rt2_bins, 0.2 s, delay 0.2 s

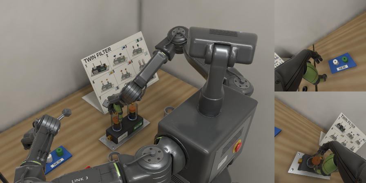R 462 -31 963, 0 0 -100, 97 -23 0, 43, tips 15 17 125, 24 75 126, 7 75 125, -10 43 56, -22 41 51. L 528 305 970, 0 0 -100, -99 -17 0, 47, tips 15 -16 124, 24 -78 125, 6 -77 125, -10 -40 66, -22 -39 60. Base. Camera -261 610 1862, 53 -57 -62, -73 -69 1

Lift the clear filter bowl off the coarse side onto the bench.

0 128 127 129 128 127 172 181 128 128 128 128 129 128 129 129 128 128 128 128 128 128 128 128 128 128 128 128 128 130 128 128 128 128 128 128 128 128 128 128 128 128 128 128 128 128 128 128
